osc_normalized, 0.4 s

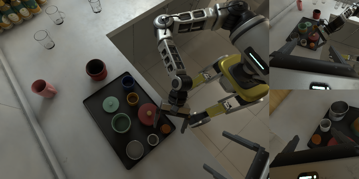R 479 89 903, 41 62 -67, 83 -56 -1, 110. L 422 201 1078, 39 -74 -55, -90 -42 -7, 110. Camera 634 76 1505, -13 -33 -94, -92 39 -1

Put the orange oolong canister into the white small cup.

[-0.001, 0.015, -0.024, -0.006, -0.012, 0.012, -1.00, 0.000, 0.000, 0.000, 0.000, 0.000, 0.000, -1.00]
